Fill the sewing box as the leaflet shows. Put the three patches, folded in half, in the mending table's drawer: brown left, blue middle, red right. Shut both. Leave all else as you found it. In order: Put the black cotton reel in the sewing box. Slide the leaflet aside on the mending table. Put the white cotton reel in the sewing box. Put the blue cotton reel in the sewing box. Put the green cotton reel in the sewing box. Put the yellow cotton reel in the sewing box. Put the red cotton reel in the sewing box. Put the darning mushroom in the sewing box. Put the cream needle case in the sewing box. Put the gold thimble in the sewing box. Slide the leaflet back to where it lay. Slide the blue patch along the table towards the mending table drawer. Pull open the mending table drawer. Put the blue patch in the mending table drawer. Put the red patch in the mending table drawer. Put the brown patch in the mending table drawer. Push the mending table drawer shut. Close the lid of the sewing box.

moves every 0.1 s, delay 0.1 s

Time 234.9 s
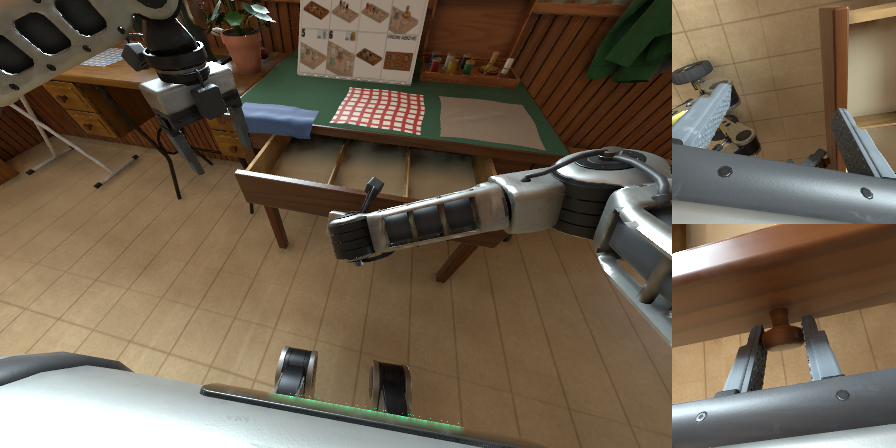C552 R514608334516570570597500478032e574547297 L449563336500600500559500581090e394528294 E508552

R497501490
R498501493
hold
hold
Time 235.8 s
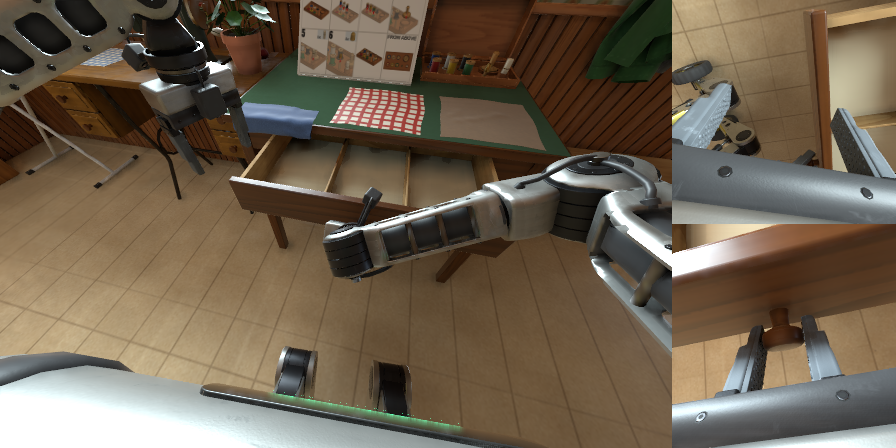C552 R513608329516570570597500478032e573548296 L449563336500600500559500581090e394528294 E508552

R497500486e493494503
R497500486e493494503
R498500489e494493503
R498500493e495495502
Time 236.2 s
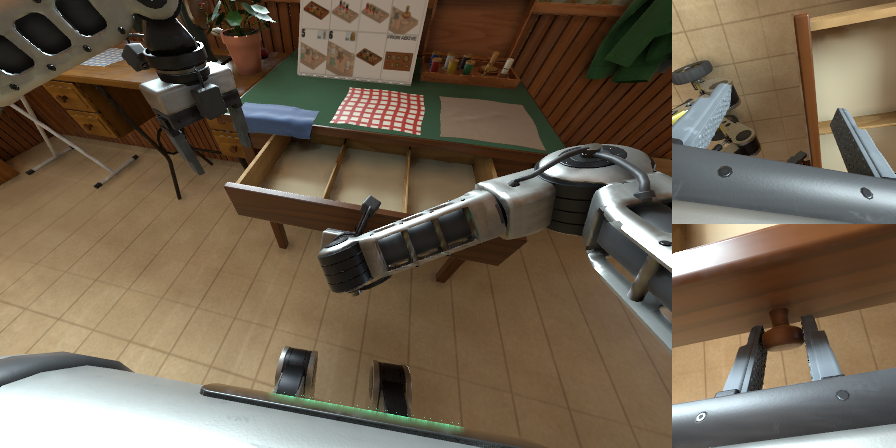C552 R512608323516570569597500478032e569544298 L449563336500600500559500581090e394528294 E508552

R499500496e498497501
Re499497501
hold
hold
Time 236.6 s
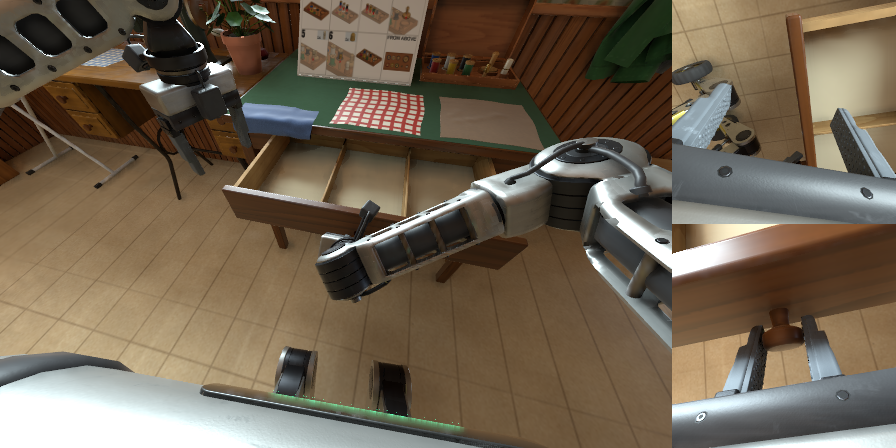C552 R512608322516570569597500478032e569544298 L449563336500600500559500581090e394528294 E508552

R499500496
R498500493
R497500489
R497500487e492497502
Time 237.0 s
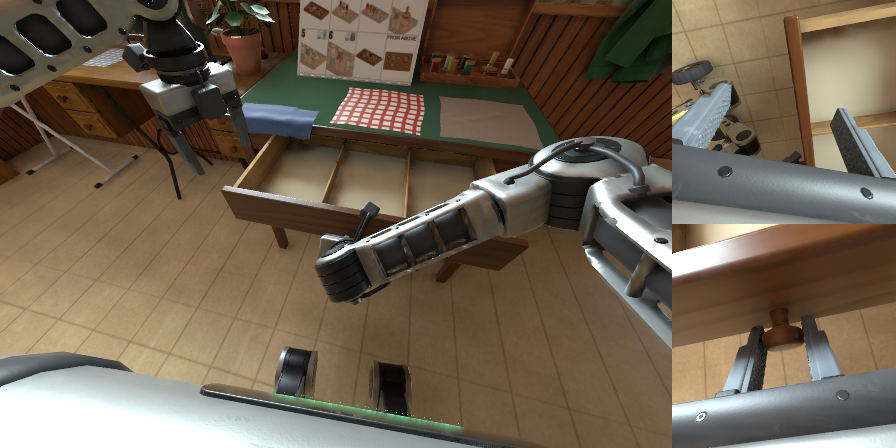C552 R511608320516570569597500478032e568544298 L449563336500600500559500581090e394528294 E508552

R497500486e489493503
R497500487e491493503
R498500490e492495502
R498500493e494494502
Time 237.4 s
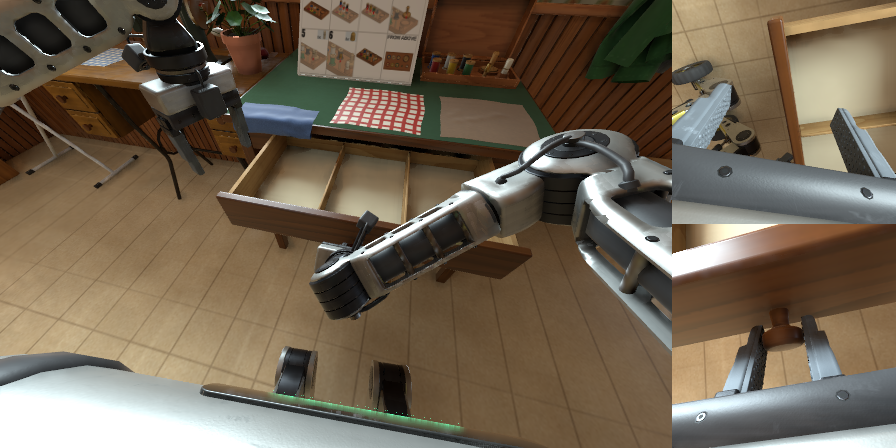C552 R510608315516570569597500478032e564542299 L449563336500600500559500581090e394528294 E508552

hold
hold
hold
R500500498499500500518
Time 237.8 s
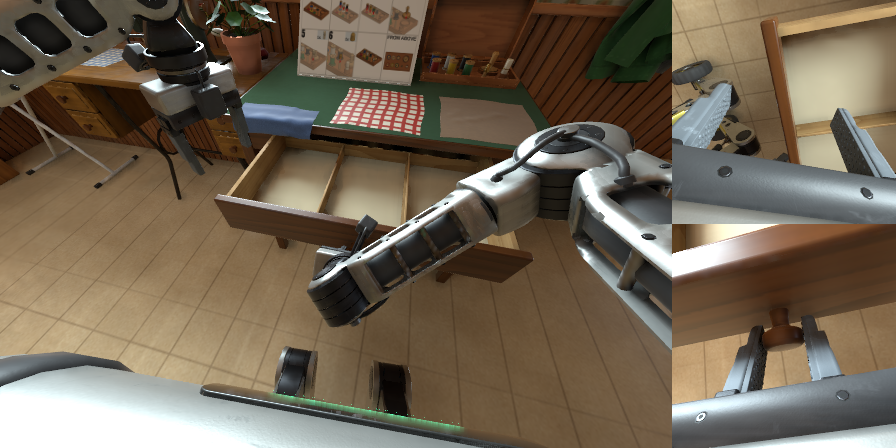C552 R510608314516570569597500478032e563541300 L449563336500600500559500581090e394528294 E508552

R499500498499500500523 L500500500
R499498498 L502501501501500499500
R499495496 L503502504503499497500
R498489491e493489502 L505502507506499495500
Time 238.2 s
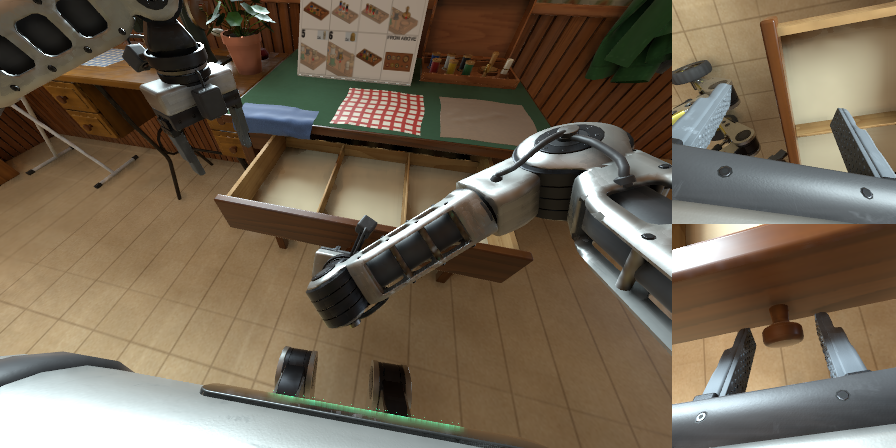C552 R509608313516571569597500478055e563541300 L450563337501600501559498581090e393528294 E508552

R497482487500499499505e486478503 L508502510509499494500
R497475488501497495500e482467504 L510504513511499492500
R497470493501495492500e484466502 L511505515512499491500
R498465499501493489500e487463499 L511504515513499491500
